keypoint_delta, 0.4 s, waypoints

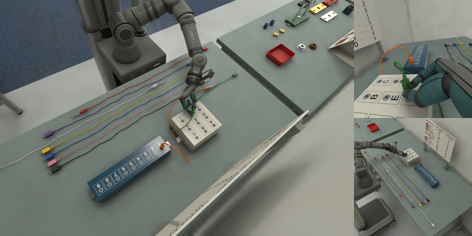R 126 656 395, 35 56 -76, -88 -9 -47, 0, tips 15 35 103, 14 47 105, 6 37 52. Base. Camera 747, 8 87 48, 100 -10 0

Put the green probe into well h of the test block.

R500515500500500500500501500t501522488i505477488m500500500 B500500500
